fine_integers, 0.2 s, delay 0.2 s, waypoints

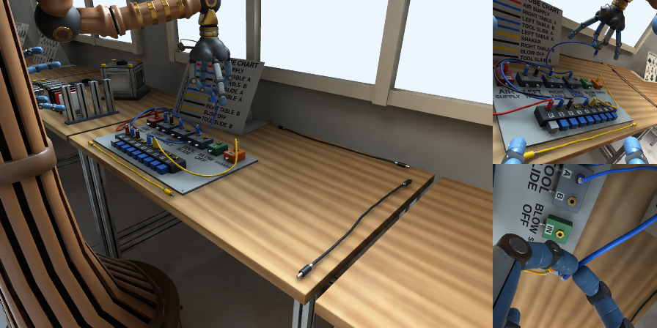R 503 -96 206, 0 0 -100, 92 -39 0, 0, tips 0 -9 165, 121 0 174, 0 10 165, -121 0 175. L 123 298 244, 84 -55 2, -19 -26 95, 195, tips 0 110 179, 110 0 179, 0 -109 179, -109 0 179. Camera -220 -1006 505, 63 64 -44, 72 -70 0
50280,-9619,20600,-26214,-17297,-39,0,0,-914,16454,12080,6,17423,19,1012,16452,-12112,2,17462,12283,29829,24363,15609,5387,10295,19540,0,10976,17861,11008,0,17862,0,-10941,17936,-10927,-1,17930

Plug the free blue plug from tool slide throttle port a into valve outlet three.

48664,-5185,20743,-27096,-16016,1,0,0,-333,16016,12149,6,17435,-9,217,15924,-12080,2,17477,12289,29760,24399,15611,5452,10356,19540,0,11028,17867,10979,1,17944,-1,-10982,17921,-10993,-1,17949
